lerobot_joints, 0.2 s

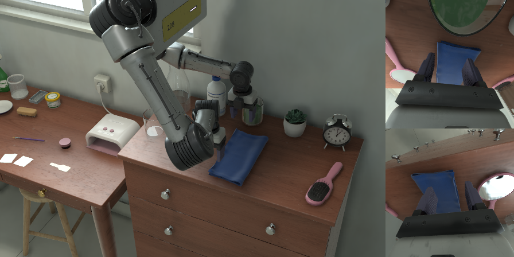R joints 42 13 -119 105 -152 76 21, 180 -2 1043, 7 0 -100, -100 -6 -7, 60. L joints -35 -9 8 118 -2 -79 83, 179 244 1043, 7 0 -100, 100 7 7, 60. Torso joints 752. Base. Camera 818 -1143 2173, -42 67 -62, 86 51 -3
{"right_j1.pos": 42.1, "right_j2.pos": 12.8, "right_j3.pos": -118.7, "right_j4.pos": 105.3, "right_j5.pos": -152.0, "right_j6.pos": 76.5, "right_j7.pos": 21.1, "right_grip.pos": 64, "left_j1.pos": -34.7, "left_j2.pos": -8.6, "left_j3.pos": 8.1, "left_j4.pos": 118.2, "left_j5.pos": -1.9, "left_j6.pos": -78.9, "left_j7.pos": 82.5, "left_grip.pos": 64, "t1.pos": 752.5, "forward.pos": 0.0, "left.pos": 0.0, "turn_left.pos": 0.0}

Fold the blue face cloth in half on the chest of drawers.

{"right_j1.pos": 45.4, "right_j2.pos": 13.8, "right_j3.pos": -117.1, "right_j4.pos": 109.3, "right_j5.pos": -145.6, "right_j6.pos": 77.5, "right_j7.pos": 19.7, "right_grip.pos": 64, "left_j1.pos": -32.2, "left_j2.pos": -8.3, "left_j3.pos": 8.2, "left_j4.pos": 122.1, "left_j5.pos": -2.7, "left_j6.pos": -88.8, "left_j7.pos": 82.5, "left_grip.pos": 64, "t1.pos": 752.3, "forward.pos": -0.1, "left.pos": 0.0, "turn_left.pos": 0.0}
